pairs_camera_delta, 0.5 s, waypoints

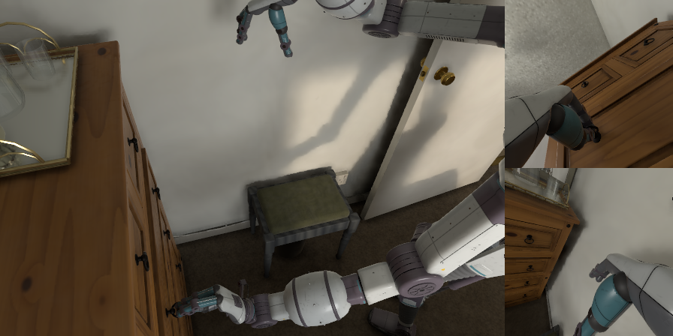R 32 -335 968, 0 65 76, -87 -38 32, 119, tips 21 -14 152, 30 130 154, 6 130 155. L -183 372 949, -96 17 -21, -5 66 75, 0, tips 21 -51 152, 28 -63 154, 6 -67 154. Camera 1063, 0 -65 -76

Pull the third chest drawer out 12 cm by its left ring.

R: position x=+1 y=-1 z=-1 rotation rx=+0.0 ry=+0.0 rz=+0.1 thumb thumb_x=+0 thumb_y=+0 thumb_z=+0 index index_x=+0 index_y=+0 index_z=+0 middle middle_x=+0 middle_y=+0 middle_z=+0 | L: position x=+78 y=-15 z=+12 rotation rx=+0.0 ry=+0.1 rz=+0.0 thumb thumb_x=+4 thumb_y=-24 thumb_z=-10 index index_x=+0 index_y=+18 index_z=-8 middle middle_x=+1 middle_y=+10 middle_z=-5
